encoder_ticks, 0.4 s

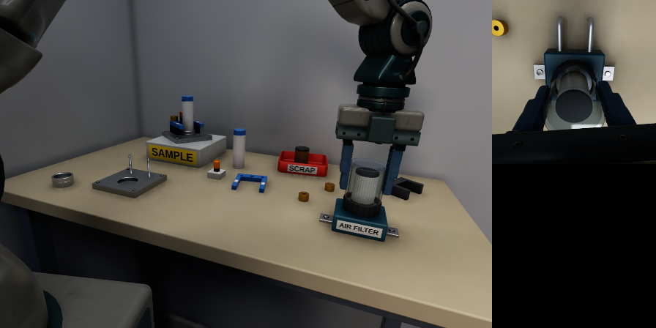R joints 30 31 -30 102 19 52 119, 366 -402 937, 0 0 -100, -14 -99 0, 54. Torso joints 487. Camera -85 -248 1109, 94 8 -32, 10 -99 4
2389,2401,1703,3207,2268,2641,3407,54,487

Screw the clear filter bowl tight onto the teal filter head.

2307,2436,1579,3205,2360,2669,3836,44,487
